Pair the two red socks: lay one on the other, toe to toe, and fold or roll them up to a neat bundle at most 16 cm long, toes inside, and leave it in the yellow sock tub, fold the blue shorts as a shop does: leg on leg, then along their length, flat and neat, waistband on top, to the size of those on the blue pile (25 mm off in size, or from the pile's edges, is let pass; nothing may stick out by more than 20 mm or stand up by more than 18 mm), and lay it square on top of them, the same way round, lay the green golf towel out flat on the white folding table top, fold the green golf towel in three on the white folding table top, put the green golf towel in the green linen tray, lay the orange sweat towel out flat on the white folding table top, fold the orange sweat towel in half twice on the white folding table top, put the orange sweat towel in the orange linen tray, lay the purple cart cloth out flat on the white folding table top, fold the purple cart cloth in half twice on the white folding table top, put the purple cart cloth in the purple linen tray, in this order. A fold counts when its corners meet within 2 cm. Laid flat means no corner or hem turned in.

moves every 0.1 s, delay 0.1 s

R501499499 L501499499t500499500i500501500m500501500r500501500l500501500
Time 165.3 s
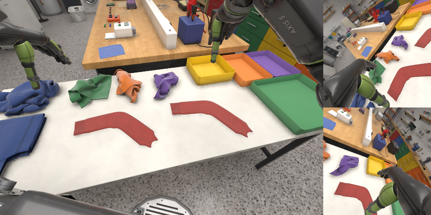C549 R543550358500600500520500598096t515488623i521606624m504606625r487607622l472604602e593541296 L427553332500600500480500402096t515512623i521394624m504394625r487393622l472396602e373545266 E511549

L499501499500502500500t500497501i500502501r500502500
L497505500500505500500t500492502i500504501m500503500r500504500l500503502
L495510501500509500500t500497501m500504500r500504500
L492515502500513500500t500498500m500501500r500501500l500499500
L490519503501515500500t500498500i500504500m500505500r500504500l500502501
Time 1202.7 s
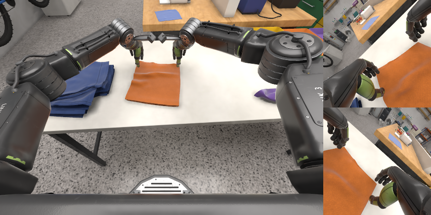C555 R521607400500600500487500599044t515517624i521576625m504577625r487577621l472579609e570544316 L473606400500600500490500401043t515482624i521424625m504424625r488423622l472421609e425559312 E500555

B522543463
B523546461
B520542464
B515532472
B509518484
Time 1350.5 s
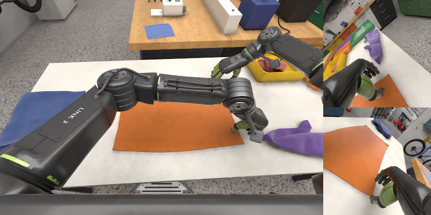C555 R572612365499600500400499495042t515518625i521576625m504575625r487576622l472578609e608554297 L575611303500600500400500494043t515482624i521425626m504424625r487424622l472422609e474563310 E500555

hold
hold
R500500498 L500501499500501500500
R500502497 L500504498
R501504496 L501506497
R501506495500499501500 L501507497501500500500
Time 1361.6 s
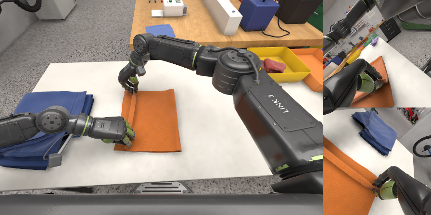C555 R471614356516599501401516495002t516538625i522554627m504556627r487547621l472549609e547554316 L472614295531595502405531495001t514463625i522447626m503447627r487452622l472451609e372560258 E500555

R501498499
hold
L502499499
L503499499
hold
R501499499500500499500
hold
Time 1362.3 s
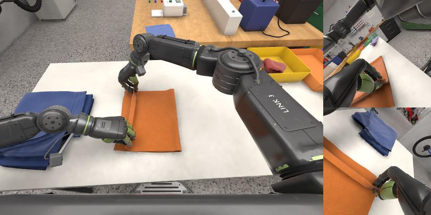C555 R471614356515599501401515495002t516538625i522554627m504556627r487547621l472549609e547554316 L473614295531595502405531495001t514463625i522447626m503447627r487452622l472451609e372560258 E500555

hold
hold
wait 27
R500499498 L499499499
R500500498500500501500 L497500499
R500502498 L496502498
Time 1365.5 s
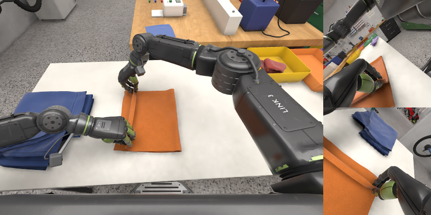C555 R470614356516599501401516495002t516538625i522554627m504556627r487547621l472549609e547553316 L473614295531595502405531495001t514463625i522447626m503447627r487452622l472451609e372560258 E500555

R500503498 L497503498
R499504498 L497504499
R499506499 L498505499
R499506499 L499506499
R500506499 L500506499
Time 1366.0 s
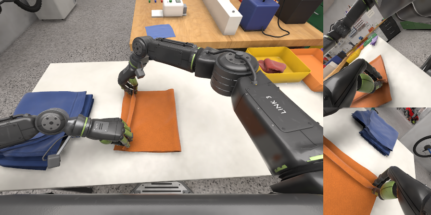C555 R470617356516599501401516495002t516538625i522554627m504556627r487547621l472549609e546555316 L470617295531595502405531495001t514463625i522447626m503447627r487452622l472451609e372560256 E500555

R501505499e498509499 L501504500500500500500
R501503499e499509499 L501503500
Re499505500
hold
hold
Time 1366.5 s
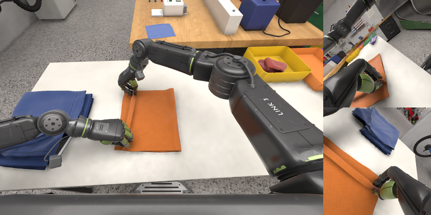C555 R469618356516599501401516495002t516538625i522554627m504556627r487547621l472549609e546557316 L470618295531595502405531495001t514463625i522447626m503447627r487452622l472451609e372560256 E500555

hold
hold
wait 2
R502499499
hold
hold
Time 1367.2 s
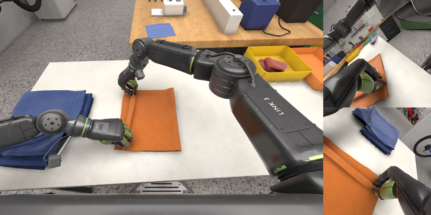C555 R470618356516599501401516495002t516538625i522554627m504556627r487547621l472549609e546557316 L470617295531595502405531495001t514463625i522447626m503447627r487452622l472451609e372560256 E500555

hold
R500499499500499501500t501516494i498490496r500501500l500501500 L500499499500500501500t502485495i498511496m501506497r501500500l500499500
R499499499500499503500t500508497i499495498m500497498r500505501l499505501 L499499499500500502500t501491497i498505498m501502498r500496500l499495501
R498499499500500504500t499497499i499504499m500504499r500511501l499510501 L498499498500500504500t501502499i499495499m500494498r500490500l499488501
R498498499500500505500i500503499m500502499l500510500 L498499498500500506500t501501499i499496499m500496498r500490500l500491500e500495503
R497498499500500505500t500488499i499515500m501512499r501512500l501515500 L497499499500500506500t501511499i499487498m500487498r501488499l501485500
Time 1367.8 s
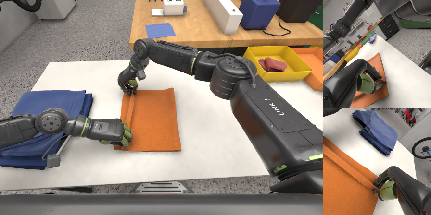C555 R468618356511599501401511494005t515537625i521556626m504557626r487554622l471555610e547558316 L469618295527596502404527495004t514463625i521445626m504444626r487446622l472444610e372559256 E500555

R497498499500500506500t500493499i500507499m501505499r500506500l500506500 L497499499499500506500t501506500i500491499m500494500r500494500l501494500
R496498499500500506500t500485500i500513500m500513500r500513499l500513500 L496499498499500506500t500513500i500486499m500488500r500491499l500488500
R496498499500500506500t500495500i500503499m500503500r500506500l501505500 L496498498500500507500t500505500i500495500m500496500r500493500l500494500
R497498499500500505500t500490500i500510500m500510500r500510500l500511500 L497499499500500506500t500510500i500491501m500490500r500490500l500490500
R498498499500500504500t500497500i500504500m500504500l501506500 L498499499500500505500t500505500i500496501m500495500r500492500
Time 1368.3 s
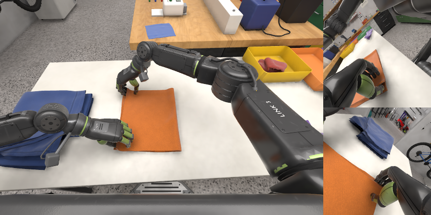C555 R466618356500600500400500494032t515523624i521570625m504570625r488569622l472571610e550561316 L466618294515599501401515495031t515476624i521430625m504430625r487431621l472428610e372558258 E500555

R498499498500500503500t500493500i500507500m500508500r500509500l500508500 L498499499500500504500t500507500i500494500m500493500r500492500l500493500
R499499498500500503500 Li500497500
L500499499500500501500
hold
hold
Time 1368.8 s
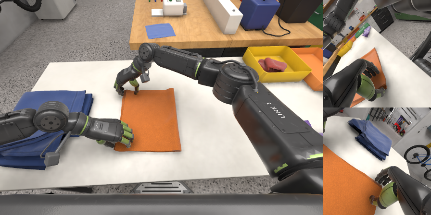C555 R465617356496600500400496494046t515517624i521577625m504577625r487578622l472579610e551563316 L465618294511599500401511495044t515483624i521424625m504424625r487423621l472421610e372558259 E500555

hold
R500498498t500504500i500499500m500499500r500498500l500499500 L501496499
Rt501508500i500496500m500498500r500496500l500497500 L500493499
R500498497t500502500i500499500m500499500 L500491499
R500499496t500505500i500497500m500498500r500497500l500497500 L500489499
R501499497t499500500i500499500m500499500 L499487500
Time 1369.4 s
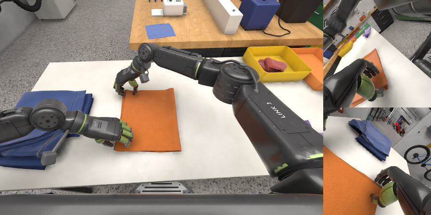C555 R464617355496600500400496494039t515521624i521575625m504576625r488575622l472577610e551563316 L465615294511599500401511495044t515483624i521424625m504423625r487423621l472421610e372557258 E500555

R501499498t500505500i500497500m500498500r500499500 L499486500500499501500
R501500498t500501500i500499500m500499500 L500485501500498501500
R501501497t500505499i500497500m500498500 L500486503500497501500
R501502498t500497500i500499500m500498500 L500488504500497501500
R501502499 L500489503500497501500
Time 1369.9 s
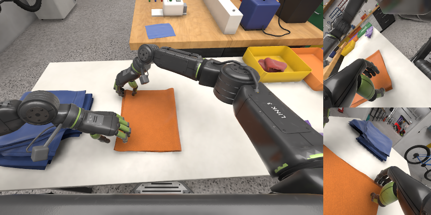C555 R464618354496600500400496494032t515526624i521572625m504574625r488573622l472575610e551563316 L464608295509600501401509491044t515483624i521424625m504423625r487423621l472421610e372555257 E500555

Ri500501500 L500492502500497501500
R501500499 L500494501
hold
Rt500498500
hold
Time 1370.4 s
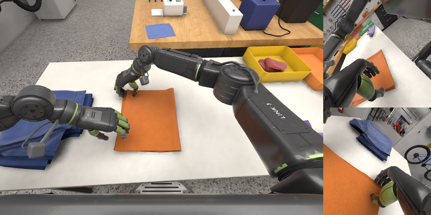C555 R464619354496600500400496494036t515522624i521572625m504572625r488573622l472575610e551564316 L463605297508600501401508488044t515483624i521424625m504423625r487423621l472421610e371554257 E500555

Rt500498501
hold
hold
R501500499
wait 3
R501500499
Rt500498500
hold
hold
R502500499t500503499i500499500r500494500l500494500
R503500499t501508499i500497500m500498500
R504500499t500505500i500495500m500495500l500496500
R504499499r500495500l500495500
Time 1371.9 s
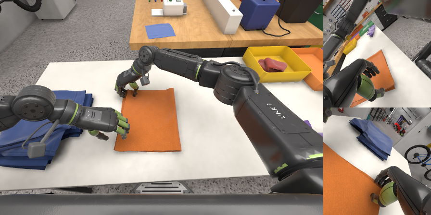C555 R465619354496600500400496494031t515525624i521571625m504572625r488568622l472570610e551564316 L463605297508600501401508488044t515483624i521424625m504423625r487423621l472421610e371554257 E500555

R504499499t500503500i500495500m500495500
R504499499t500503500i500495500m500495500r500494500l500494499
R504500499t500503500m500495500
R504500499i500495500m500495500r500494500l501494500
R504499500t500502500i500495500m500495500
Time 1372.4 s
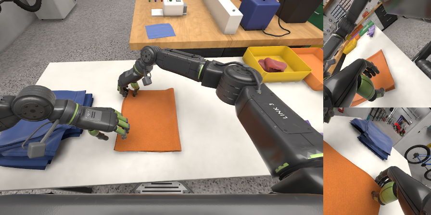C555 R466619354496600500400496494019t515531624i521564625m504564625r488562622l472564609e553564316 L463605297508600501401509488044t515483624i521424625m504423625r487423621l472421610e371554257 E500555

R505500500t500503501i500495500m500495500r500494500l500495500
R505500500i500495500m500495500r500494500l500494500
R504500500t500503501i500495500m500494500r500494500l500495500
Rt500505500i500495500m500494500r500494500l500495500
R502500499t500505500i500494500m500494500r500494500l500494500
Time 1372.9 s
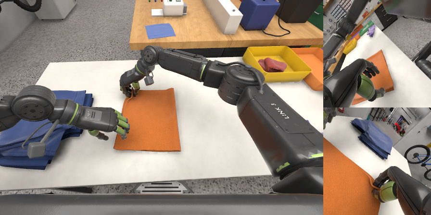C555 R468619354496600500400496494007t515535625i521557626m504557626r488553622l472556609e555564316 L463605297508600501401508488044t515483624i521424625m504423625r487423621l472421610e371554257 E500555

Rt500506499i500494499m500494499r500495499l500494500
Rt500507499i500493498m500493499
Rt500508499i500492498m500493499
Rt500504499i500497499m500498499r500499500
Rt500510497i499493498m500497498
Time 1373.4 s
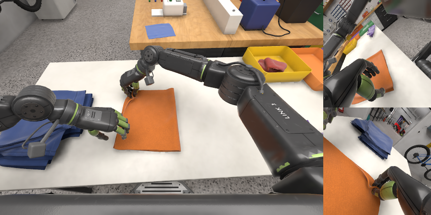C555 R468619354496600500400496494001t515537626i522554626m504552627r487548621l472549609e555564316 L463605297508600501401509488044t515483624i521424625m504423625r487423621l472421610e371554257 E500555

R501499499t501516495i498490497m501495497
R501497499t501519494i498489496m501493497
R500495500i499489496
R500493500
R499492499
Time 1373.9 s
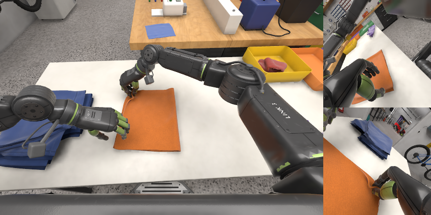C555 R468618354496600500400496494000t515538625i521553626m504552627r487547622l472549609e555564316 L463605297508600501401509488044t515483624i521424625m504423625r487423621l472421610e371554257 E500555

R500492499
R500494499
R500495499
hold
hold
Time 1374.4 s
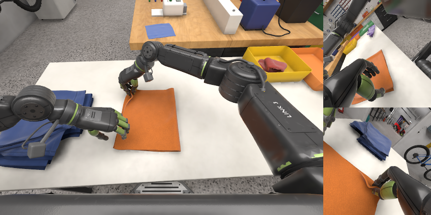C555 R468615354496600500400496494000t515538625i522553626m504552627r487547622l472549609e555562316 L463605296508600501401509488044t515483624i521424625m504423625r487423621l472421610e371554257 E500555

hold
R500499498
R499498497499500500500
R499497496
R498496496
R498497496
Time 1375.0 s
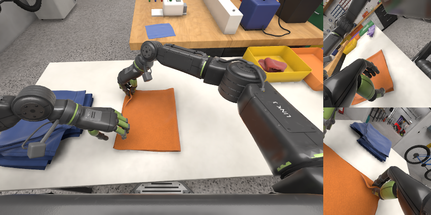C555 R467615353496600499400496494000t515538625i522553626m504552627r487547622l472549609e555562316 L463605296508600501401509488044t515483624i521424625m504423625r487423621l472421610e371554257 E500555

R497497496
R497497497
R498497497500501500500
R499497497
hold
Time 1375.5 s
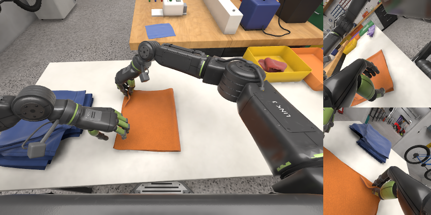C555 R465614352496600499400496495000t515538625i522553626m504552627r487547622l472549609e554561316 L463605296508600501401509488044t515483624i521424625m504423625r487423621l472421610e371554257 E500555

hold
hold
R499499499
R498500498500499499500
R498502498
R499503498501500500500
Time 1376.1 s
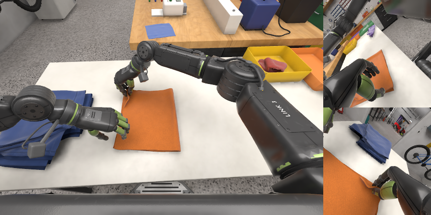C555 R464614351497600499400497495000t515538625i522553626m504552627r487547622l472549609e553561316 L463605296508600501401508488044t515483624i521424625m504423625r487423621l472421610e371554257 E500555

R500504498
R501505499
R501505499
R501504499
R502503499
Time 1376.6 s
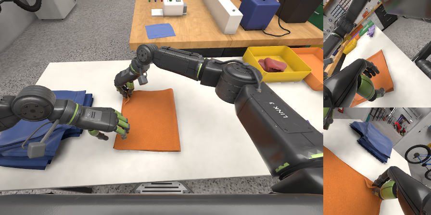C555 R464617351497600500400497495000t515538625i522553626m504552627r487547622l472549609e552563316 L463605296508600501401508488044t515483624i521424625m504423625r487423621l472421610e371554257 E500555

R502502499
Re498497501
hold
hold
hold
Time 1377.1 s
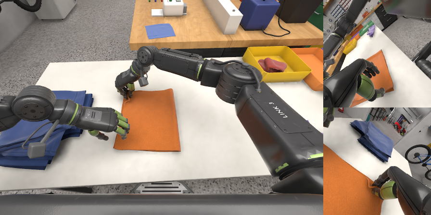C555 R464618351497600500400497495000t515538625i522553626m504552627r487547622l472549609e553563316 L463605297508600501401508488044t515483624i521424625m504423625r487423621l472421610e371554257 E500555

R499499499t501516494i498491496m500495497r500501500l500501500
R498498499500500501500t501509497i499496498m500498498r500504500l500504500
R497498499t500497499i499506499m500508499r500513501l499512500
R496498499500500501500t500498499i500503499m500505499r500510500l500508500
R495498499500500502500t500485499i500517500m500516499r500519501l500517500
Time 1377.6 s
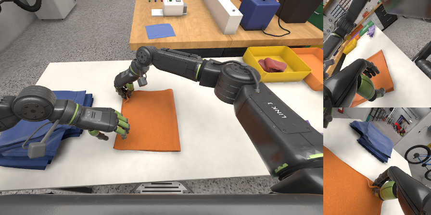C555 R462618351496600500400496495005t515537624i521557625m504557625r487557622l472558609e551563316 L463605297508600501401508488044t515483624i521424625m504423625r487423621l472421610e371554257 E500555

R495497499500500502500t500493500i500506500m500505500r500505500l501506500
R496497499t500485500i500514500m500513500r500512500l500511500
R496498499500500501500t500496500i500502499m500503500r500503499l500505500
R497498499t500491500i500508500m500509500r500510499l500510500
R499498499500500501500i500505500l501508500
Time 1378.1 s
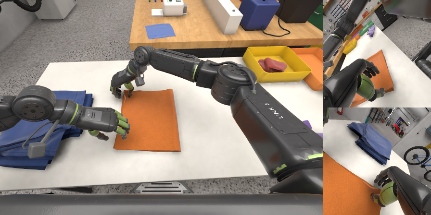C555 R460617351494600499400494495030t515524624i521569625m504569625r487569622l472570610e550563315 L463605297508600501401508488044t515483624i521424625m504423625r487423621l472421610e371554257 E500555

hold
hold
hold
hold
R501496499
R502491499500501500500
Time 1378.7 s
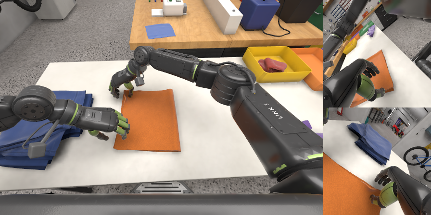C555 R459617351493600499400493495040t515519624i521574626m504574625r487575621l473577610e549564315 L463605296508600501401509488044t515483624i521424625m504423625r487423621l472421610e372554257 E500555

R502487500500503500500
R502484500501504500500
R502484499501503500500
R502486499500503501500
R502489500
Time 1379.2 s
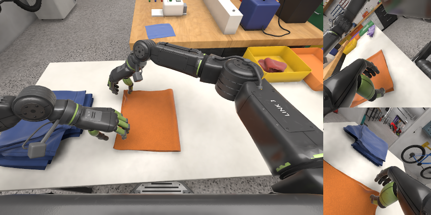C555 R460610352493600500400493500040t515519624i521574626m504574625r487575621l473577610e552560316 L463605297508600501401509488044t515483624i521424625m504423625r487423621l472421610e371554257 E500555

R502492500500501500500
hold
R501498499
hold
hold
R507495501500502500500 L500497501500499500500
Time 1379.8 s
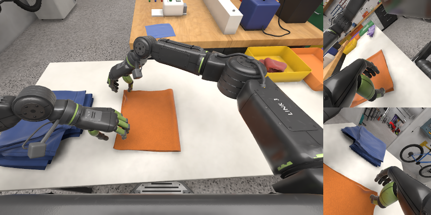C555 R460608352493600500400493501040t515519624i521574626m504574625r487575621l473577610e553558317 L463605297508600501401509488044t515483624i521424625m504423625r487423621l472421610e371554257 E500555

R515492504500503500500i500501500m500501500r500501500 L500494504500498500500
R523489508500505499500e517489502 L499491507500496501500
R528487511500507499500t500499500m500501500l500501500 L499490511500495502500
R532489513500509499500 L500492515500493502500
R534493513499511498500m500501500 L501494519500491501500
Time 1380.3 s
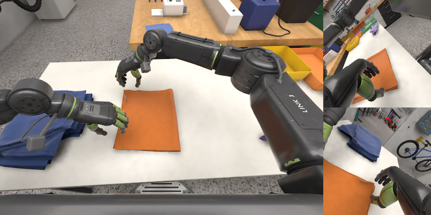C555 R471603356494600501401494511041t515519624i521575626m504575625r487576621l473577610e561554317 L462602301507600501402507481044t515483624i521424625m504423625r487423621l472421610e372553258 E500555

R534495513499513498500 L501494525500489502500
R533495513500514498500e524489497 L501495529500487503500
R533496514500516498500e523488496 L502495533500484502500
R533496515499517498500t501499500i500501500r500501500l500501500e521489496 L502496536499482502500e510499523
R532497514499517499500e518490496 L503497539499482502500
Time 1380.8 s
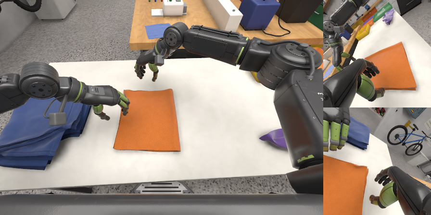C555 R489601364498600501407498537042t514518624i521575626m504576626r487576621l473578610e575549315 L462600317503600501410503457044t515483624i521424625m504423625r487423621l472421610e374554266 E500555

R530496515500517499500 L503497541500482502500
R527498515500517499500 L503498540500482502500
R524498514499516499500 L504498539500483501500
R522499514499516499500 L504498537500485501500
R521499514500515500500 L504499536501486501500
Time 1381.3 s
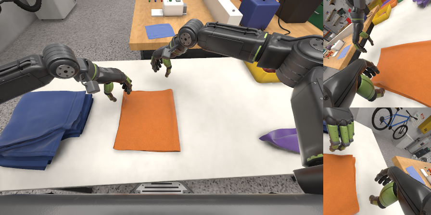C555 R503601373500600499424500564044t515518624i521576626m504576626r487577621l473579610e583545313 L463599339500600499429500430044t515483624i521424625m504423625r487423621l472421610e381556280 E500555

R520500514501514500500 L505500536501486500500
R519500515501514500500 L506501536501486500500
R518500515500514500500 L507501537501486500500e521500523
R517501515500514500500 L508502537501487500500e522499523
R517502515500514499500e496497501 L509503538501487500500
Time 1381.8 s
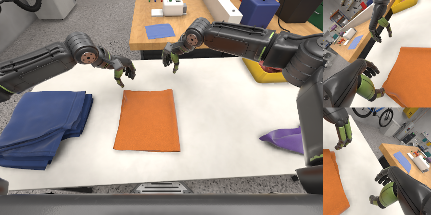C555 R513601381499600500444500583044t515518624i521576626m504576626r487577621l473579610e585544312 L466600360500600500449500414044t515483624i521424625m504423625r487423621l472421610e391557292 E500555

R515504515500514499500e494498502 L510505537500487501500
R514502516501514500500e493500503 L511504537501488501500
R513505516500513500500e491502503 L511506537501488500500
R512506515500513500500 L511508536501488500500
R509504515501513500500 L512506536501489500500
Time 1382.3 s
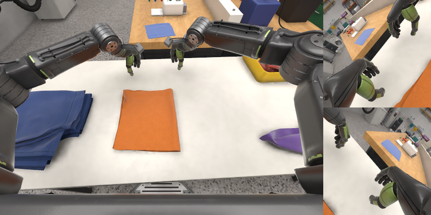C555 R521603390500600499467501595044t515518624i521576626m504576626r487577621l473579610e583542313 L471603381500600499471499404044t515483624i521424625m504423625r487423621l472421610e406557304 E500555

R507505513501511500500 L511506533501490500500
R506505511500509500500 L509506528501492500500
R504503508500506500500 L507504520501494500500
R502502505500504499500 L504503512501496500500
R501500502 L502501505
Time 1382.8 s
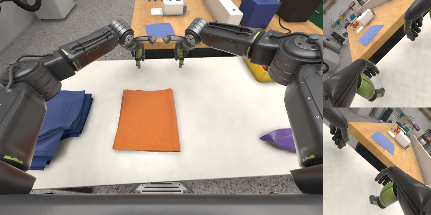C555 R524606397500600499485501599044t515518624i521576626m504576626r487577621l473579610e577545314 L476606397500600500487500401044t515483624i521424625m504423625r487423621l472421610e424558312 E500555

R499499500501501500500
hold
hold
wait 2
L499499499
hold
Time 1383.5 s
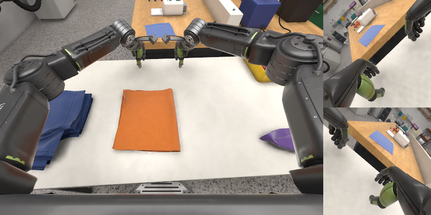C555 R524606398500600500486500599044t515518624i521576626m504576626r487577621l473579610e576545314 L476607397500600500487500401044t515483624i521424625m504423625r487423621l472421610e425558312 E500555

L499498498
hold
hold
L500499499
B496501500
B486505500
